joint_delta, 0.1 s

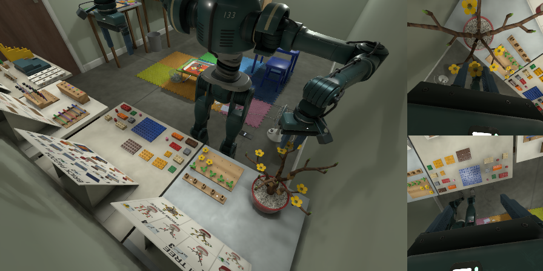R joints -24 138 32 108 -49 77 -143, 408 -266 455, 0 0 -100, 0 -100 0, 110. L joints 73 86 -70 107 90 -93 50, 376 453 307, 0 0 -100, 50 -87 0, 31. Torso joints 491. Base. Camera 839 421 779, -54 -36 -76, -56 83 1

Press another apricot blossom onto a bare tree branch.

L507516520420505474400495 B500500500
